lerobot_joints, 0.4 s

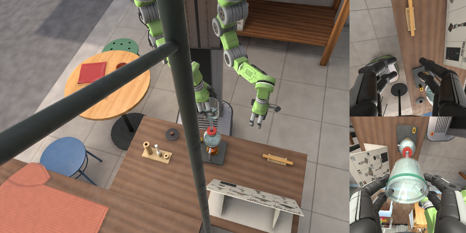R joints -31 20 79 26 135 149 -22, 501 139 1192, 0 31 -95, -100 0 0, 68, tips 19 -44 146, 18 40 146, -18 37 146, -18 -41 146. L joints 30 -29 68 76 135 136 -98, 419 367 976, 15 -2 -99, 93 -33 15, 47, tips 18 31 146, 18 -32 146, -18 -32 146, -18 32 147. Torso joints 803. Base. Camera 1244 255 2273, -52 -21 -83, -18 98 -13
{"right_j1.pos": -31.5, "right_j2.pos": 19.6, "right_j3.pos": 78.6, "right_j4.pos": 26.0, "right_j5.pos": 135.5, "right_j6.pos": 149.4, "right_j7.pos": -21.9, "right_grip.pos": 54, "right_thumb_x.pos": 18.9, "right_thumb_y.pos": -43.7, "right_thumb_z.pos": 146.5, "right_index_x.pos": 18.4, "right_index_y.pos": 40.1, "right_index_z.pos": 146.3, "right_middle_x.pos": -18.4, "right_middle_y.pos": 37.4, "right_middle_z.pos": 146.0, "right_ring_x.pos": -18.4, "right_ring_y.pos": -41.0, "right_ring_z.pos": 146.2, "left_j1.pos": 30.1, "left_j2.pos": -29.2, "left_j3.pos": 67.6, "left_j4.pos": 75.7, "left_j5.pos": 134.6, "left_j6.pos": 135.9, "left_j7.pos": -98.2, "left_grip.pos": 37, "left_thumb_x.pos": 18.5, "left_thumb_y.pos": 31.2, "left_thumb_z.pos": 146.1, "left_index_x.pos": 18.4, "left_index_y.pos": -31.6, "left_index_z.pos": 146.2, "left_middle_x.pos": -18.4, "left_middle_y.pos": -31.9, "left_middle_z.pos": 146.1, "left_ring_x.pos": -18.4, "left_ring_y.pos": 31.7, "left_ring_z.pos": 146.9, "t1.pos": 803.4, "forward.pos": 0.0, "left.pos": 0.0, "turn_left.pos": 0.0}

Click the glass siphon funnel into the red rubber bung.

{"right_j1.pos": -31.9, "right_j2.pos": 18.6, "right_j3.pos": 77.4, "right_j4.pos": 27.3, "right_j5.pos": 135.9, "right_j6.pos": 148.2, "right_j7.pos": -20.9, "right_grip.pos": 42, "right_thumb_x.pos": 18.6, "right_thumb_y.pos": -19.0, "right_thumb_z.pos": 141.8, "right_index_x.pos": 19.4, "right_index_y.pos": 1.1, "right_index_z.pos": 134.3, "right_middle_x.pos": -17.4, "right_middle_y.pos": -0.1, "right_middle_z.pos": 134.0, "right_ring_x.pos": -17.4, "right_ring_y.pos": 0.5, "right_ring_z.pos": 133.8, "left_j1.pos": 30.1, "left_j2.pos": -29.2, "left_j3.pos": 67.6, "left_j4.pos": 75.7, "left_j5.pos": 134.6, "left_j6.pos": 135.9, "left_j7.pos": -98.2, "left_grip.pos": 37, "left_thumb_x.pos": 18.9, "left_thumb_y.pos": 30.8, "left_thumb_z.pos": 146.1, "left_index_x.pos": 18.4, "left_index_y.pos": -31.4, "left_index_z.pos": 146.2, "left_middle_x.pos": -18.4, "left_middle_y.pos": -31.3, "left_middle_z.pos": 146.1, "left_ring_x.pos": -18.4, "left_ring_y.pos": 31.6, "left_ring_z.pos": 146.9, "t1.pos": 803.5, "forward.pos": 0.2, "left.pos": -0.2, "turn_left.pos": 0.0}
